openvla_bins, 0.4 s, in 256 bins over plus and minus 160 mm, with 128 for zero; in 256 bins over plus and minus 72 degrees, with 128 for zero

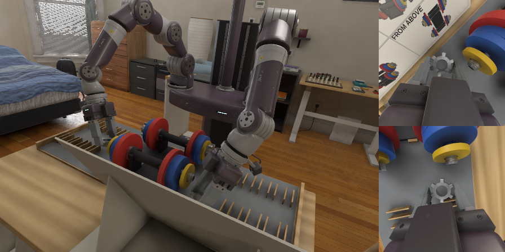R -280 46 759, 19 98 11, -43 18 -88, 55. L 26 177 551, -54 81 22, -13 -34 93, 52. Base. Camera 455, 9 -90 -43

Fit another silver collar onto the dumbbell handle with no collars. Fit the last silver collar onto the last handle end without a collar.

128 120 119 107 74 113 122 134 116 129 107 171 158 115 128 128 128
